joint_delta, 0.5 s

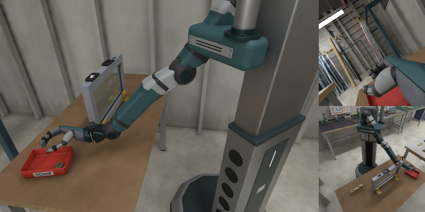R joints -70 134 1 -41 78, 278 700 831, -28 94 -18, 94 31 13, 30, tips 16 24 125, 21 69 126, 4 69 125. Torso joints 842. Base. Camera -412 619 1343, 74 -42 -53, -51 -86 -2

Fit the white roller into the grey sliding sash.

R500494514492573499t500500500i500499500m500501500 B500500500
